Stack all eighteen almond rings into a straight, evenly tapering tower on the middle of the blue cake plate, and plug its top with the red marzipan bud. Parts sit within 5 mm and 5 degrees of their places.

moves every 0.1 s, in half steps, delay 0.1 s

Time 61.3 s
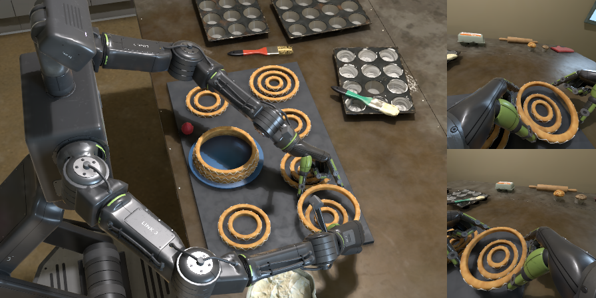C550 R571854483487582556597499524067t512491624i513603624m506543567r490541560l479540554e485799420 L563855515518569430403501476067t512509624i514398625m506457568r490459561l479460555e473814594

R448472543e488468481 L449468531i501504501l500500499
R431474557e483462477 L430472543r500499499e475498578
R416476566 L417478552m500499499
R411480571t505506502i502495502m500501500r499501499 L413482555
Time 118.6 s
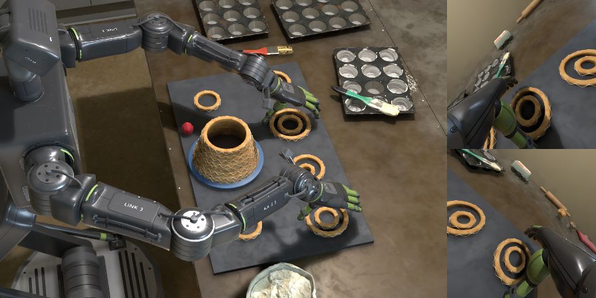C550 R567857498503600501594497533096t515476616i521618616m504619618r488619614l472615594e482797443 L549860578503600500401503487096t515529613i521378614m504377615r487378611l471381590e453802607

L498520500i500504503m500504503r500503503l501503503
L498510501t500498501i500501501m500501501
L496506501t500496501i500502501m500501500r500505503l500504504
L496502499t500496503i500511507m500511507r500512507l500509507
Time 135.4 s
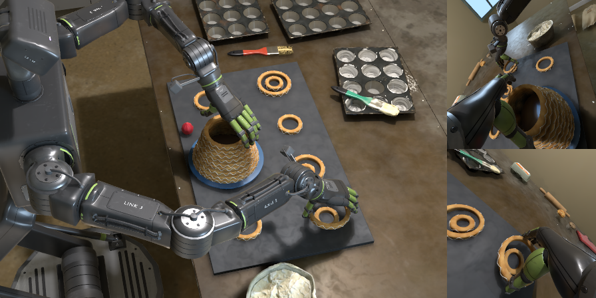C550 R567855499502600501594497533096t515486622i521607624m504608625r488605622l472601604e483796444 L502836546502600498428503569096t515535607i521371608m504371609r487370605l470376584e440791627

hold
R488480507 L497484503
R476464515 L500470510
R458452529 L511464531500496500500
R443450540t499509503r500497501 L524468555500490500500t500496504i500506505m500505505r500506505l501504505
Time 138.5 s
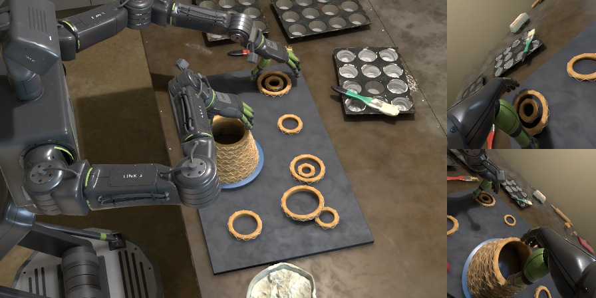C550 R503830548502600501594497533082t515498624i521595625m504595625r488596622l472596607e486778462 L539858620502600500401502487096t515520618i521386620m504385621r487385617l472388597e439800628

hold
R500486498
R505474495
R521470480
R539474464499500498500t500494500i500506500m500506500r500506500l500505498
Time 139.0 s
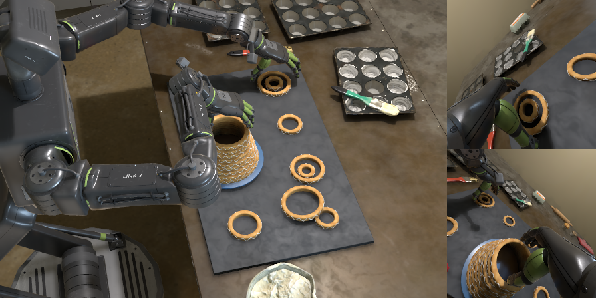C550 R503828548502600501594498533082t515498624i521595625m504595625r488596622l472596607e485777462 L539858620502600500401502487096t515520618i521386620m504385621r487385617l472388597e439800628

R558492448497500495500t500485496i500518495m500518496r500518496l500515491 L499496498
R568510440497500495500t501480492i500521491m500517495r500522493l501515490
R572528439497500495500t498484492m500516494e493516451
R571536443498500493500r500507496
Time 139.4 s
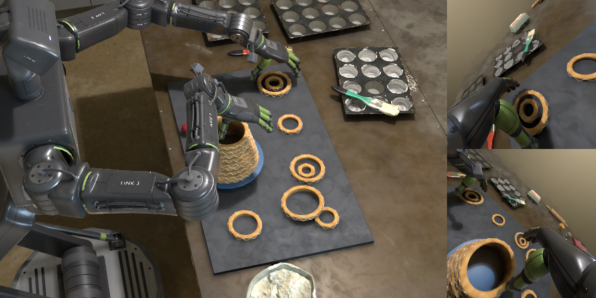C550 R515826538504600499594496533096t515485621i521610621m504610622r488612618l473608600e484778453 L539858620502600500401502487096t515520618i521386620m504385621r487385617l472388597e439800628

R567540446t500496498l499504497
R566542448497500495500i500501500m500502499
R564542450498500493500
R559544451498500493500l499504497
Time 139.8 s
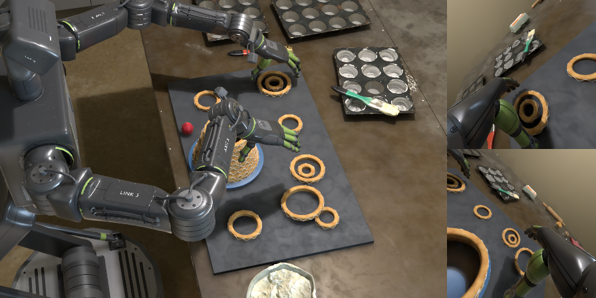C550 R530835526508600497594494533096t514476616i521618617m504618619r488619614l473611598e483783445 L539858620502600500401502487096t515520618i521386620m504385621r487385617l472388597e439800628

R559548451498500493500l499504497
R559550452498500493500e498524491
R552548457
R544544461499502496500
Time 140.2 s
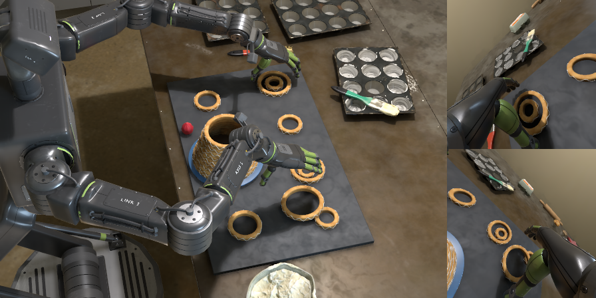C550 R546847515512599495594490534096t515476616i521618617m504619618r488619614l472615594e482790440 L539858620502600501401502487096t515520618i521386620m504385621r487385617l472388597e439800628

R532538471
R517528481
R506514491
hold
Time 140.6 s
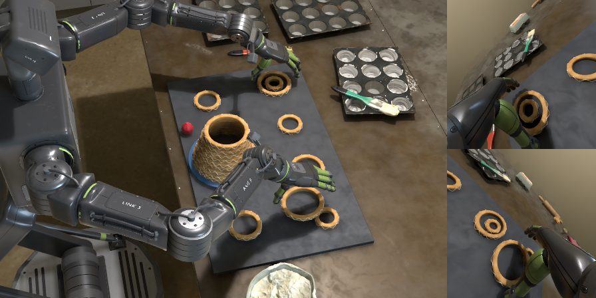C550 R552855509513599494594489533096t515476616i521618617m504619618r488619614l472615594e481793440 L539858620502600501401502487096t515520618i521386620m504385621r487385617l472388597e439800628

hold
hold
R498498500
R498498500
R498498501
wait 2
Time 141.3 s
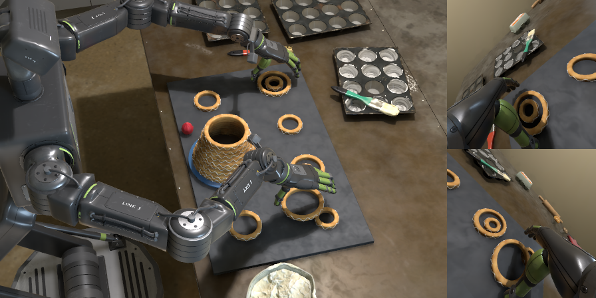C550 R552855509514599495594489533096t515476616i521618617m504619618r488619614l472615594e481793440 L539858620502600501401502487096t515520618i521386620m504385621r487385617l472388597e439800628

hold
R496514499
R496530501t500502501i500498501m500498501r500498501l500499501
R498530501t500504501
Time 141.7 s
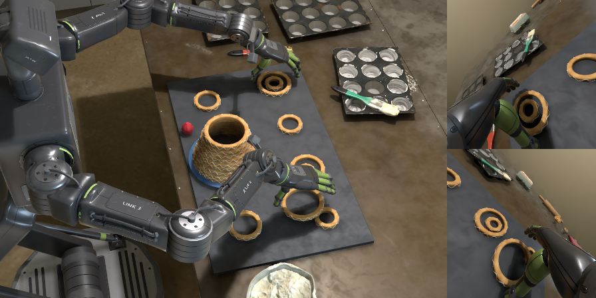C550 R552857510514599495594489533096t515476616i521618617m504619618r488619614l472615594e481794440 L539858620502600501401502487096t515520618i521386620m504385621r487385617l472388597e439800628

R498520500t500507503i500496502m500498501r500496503l500497503
R498512500t500503501i500499501r500497502
R498508500500498500500i500499500m500499500r500495503l500495504
R498502500t500497499i500497502m500495503r500495503l500496503
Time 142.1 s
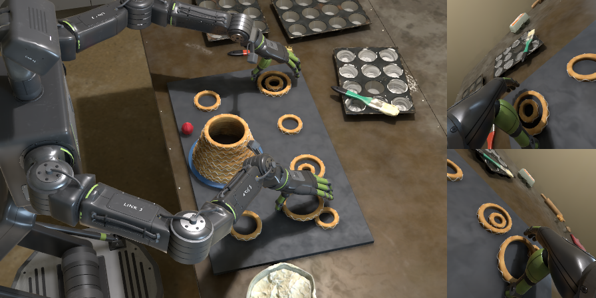C550 R552862510514599495594489533096t515481618i521615618m504616619r488614617l472611597e482797441 L539858620502600501401502487096t515520618i521386620m504385621r487385617l472388597e439800628

Rt500508505i500489506m500488506r500488504l500491506
R499498498t500509505i500490506r500488503l500487508
Rt500510505i500489505m500489503r500490502l500490506
Rt500502501i500496501m500501500r500497501l500497502
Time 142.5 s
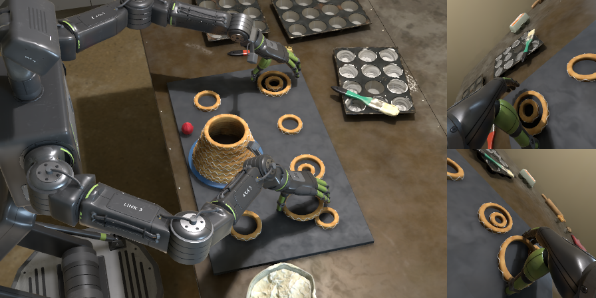C550 R552862510514599495593489534096t515485622i521607624m504607625r488603621l472600604e482797441 L539858620502600501401502487096t515520618i521386620m504385621r487385617l472388597e439800628

Rt500507502i500499500m500501500r500501500l500503498
Rt500513504i500499500m500501500r500502500
Rm500499500r500501500
R498492500t500510503i500495502m500497501r500497501
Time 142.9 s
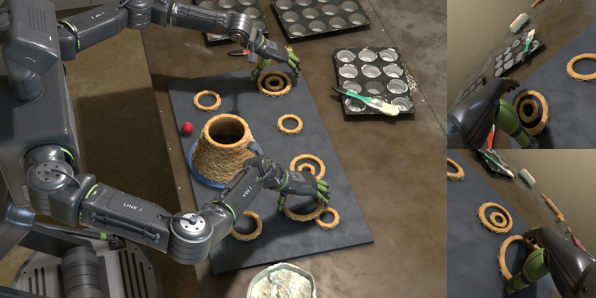C550 R552862510514599495593489534096t515486622i521608623m504608624r487604621l472599605e482797441 L539858620502600501401502487096t515520618i521386620m504385621r487385617l472388597e439800628

R498484500m500496501e501490502
R500472500t499508502e502484500
R499464498e500480498
R497464497
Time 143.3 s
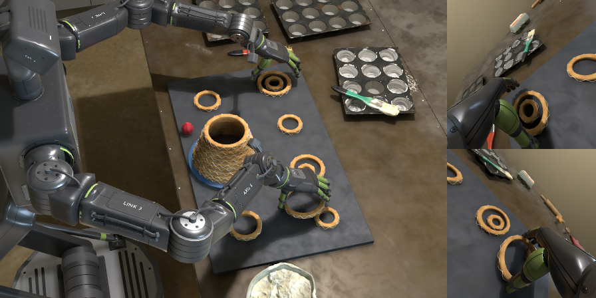C550 R552859510514599495593489534096t515486622i521607624m504608625r487604621l472599605e482795440 L539858620502600501401502487096t515520618i521386620m504385621r487385617l472388597e439799628

R500462498
R498480500
R498490500
R498496500
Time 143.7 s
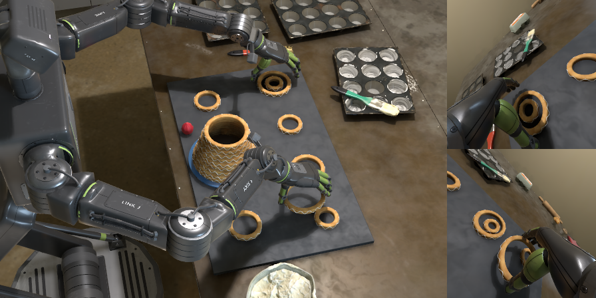C550 R552853509514599495594489534096t515486622i521607624m504608625r487603622l472599605e481792439 L539858620502600501401502487096t515520618i521386620m504385621r487385617l472388597e439799628

hold
R498494501
R495478503
R492458506i499496501r501498500
R482436514500500502500
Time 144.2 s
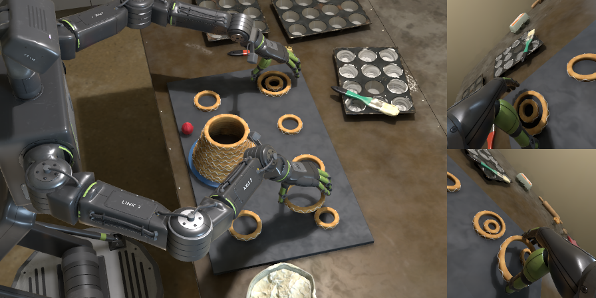C550 R552851510514599495593489534096t515486622i521607624m504608625r487603622l472599605e481792439 L539858620502600501401502487096t515520618i521386620m504385621r487385617l472388597e439799628

R468428523501500504500
R455428534
R445438542503500505500e503464513
R435448548503500505500
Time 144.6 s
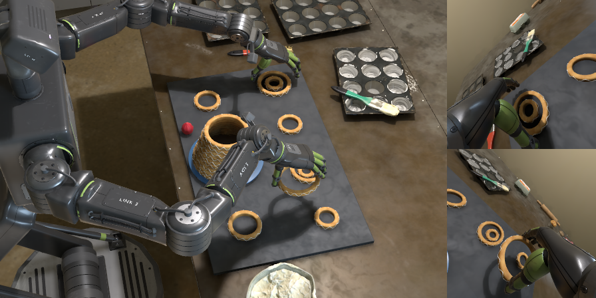C550 R544836516512599496594490534096t515486622i521607623m504608625r488603621l472599605e482783440 L539858620502600501401502487096t515520618i521386620m504385621r487385617l472388597e439799628

R431456547503500505500
R430466551502500507500
R429472555502500507500
R424480558503500505500
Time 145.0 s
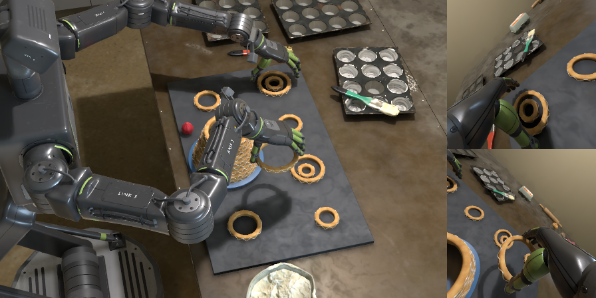C550 R531828525508600498594493533096t515486622i521607623m504608625r488603621l472599605e482780443 L539858620502600501401502487096t515520618i521386620m504385621r487385617l472388597e439799628

R422486557503500505500e509486541
R423494555503500505500e509488549
R423498553503500505500e508494551
R432506550501500504500e507498547
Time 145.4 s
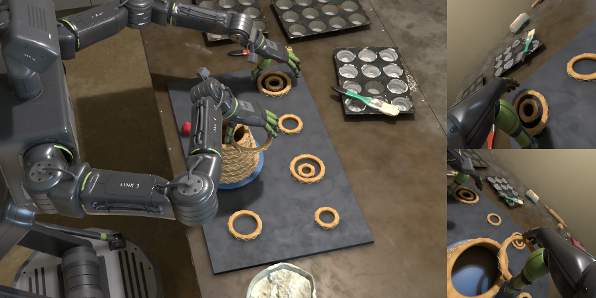C550 R515826538505600500594495533096t515486622i521607623m504608625r488603621l472599605e484777452 L539858620502600500401502487096t515520618i521386620m504385621r487385617l472388597e439799628

R444510544501500504500
R462514530
R478516515
R491510504
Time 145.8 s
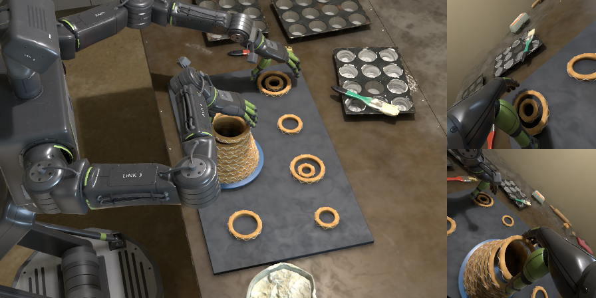C550 R503828548502600501594498533096t515486622i521607623m504608625r488603621l472599605e486777462 L539858620502600500401502487096t515520618i521386620m504385621r487385617l472388597e439799628

hold
hold
hold
R494500499 L497510495
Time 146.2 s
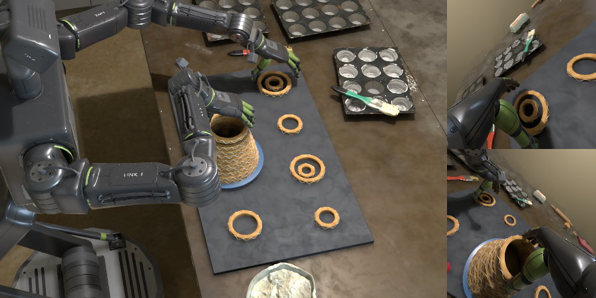C550 R502829548502600501594498533096t515486622i521607623m504608625r488603621l472599605e486778463 L539858620502600500401502487096t515520618i521386620m504385621r487385617l472388597e439799628

R492504498 L496524493t500499501i500501501m500501500r500502501l500502501
R494508499 L498526493t500497501i500503501m500502500
R497508497 L499520494t500496502i500504502m500504502r500504502l499503502
R499504498 L499512496t500497501m500501500
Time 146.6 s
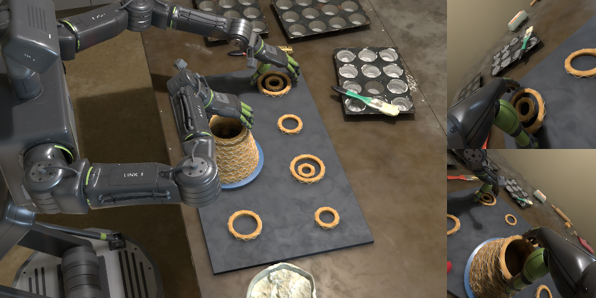C550 R501831549502600501594498533096t515486622i521607623m504608625r488603621l472600605e486779463 L539863619502600500401502487096t515518619i521389621m504387621r487387618l472391598e439802627

R499502498t499506502m500498500l500501499 L497506497t500495501i500503501m500501500r500505503l500505504
Rt500502500i500499500m500499500r500499500 L497502497t500493504i500509504m500509503r500509503l501509506
R497498497t500499499i500501499m500501499r500501500 Lt500492504i500510504m500511504r500511502l501509506
Rt500497498i500504498m500504498r500503500l499504498 L499500498t500493503i500509502r500511501l500507504
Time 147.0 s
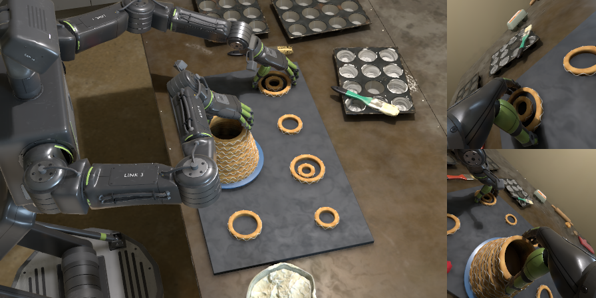C550 R501831549502600501594498533096t515484621i521607623m504608624r487604621l473598606e486779463 L539864619502600500401502487096t515513623i521396625m504395624r487397622l472399604e439802627

Rt500496498i500506497m500506497r500505499l499506497 Lt500492502i500497499m500510501r500511500l500505502
Rt500489494i500516489m500514491r500517491l499521485 Lt501499501i500502501m500502501r500503500l500502501
Rt501485491i500513491m500511492r500520488 Lt500495502i500505502m500502501
Rt503488492i500510492m500511492 Lt500491502i500508502
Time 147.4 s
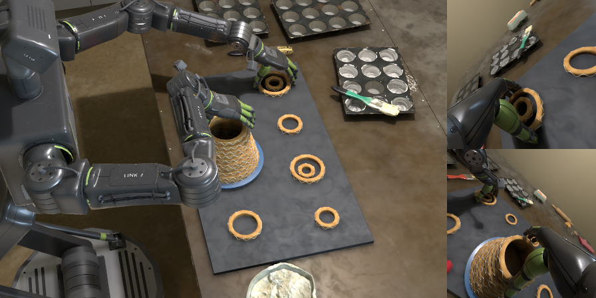C550 R501831548502600501594498533096t515474616i521621614m504620617r487619614l472615594e486779463 L539864619503600500401503487096t515513623i521398625m504398625r487403621l472404607e439802627

Rt501494496i500504497l499505495 Li500505501
Rt501498498l499503496 L496498499m500502500
Rt499500499 L496490499
L496476499
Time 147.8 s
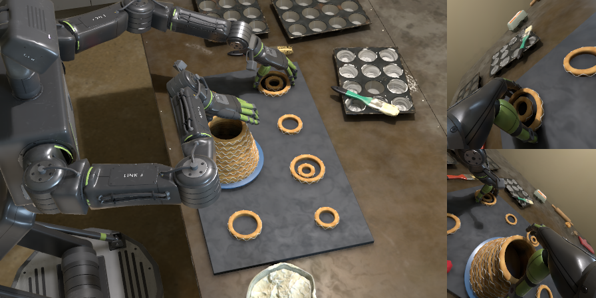C550 R501831548502600501594498533096t516468611i521625611m504626613r487626609l471619590e486779463 L539864619502600501401502487096t515512623i521398625m504397625r487403621l472403606e439802627

Rt499500500 L497464497
L499458498
L499462498
L499474496
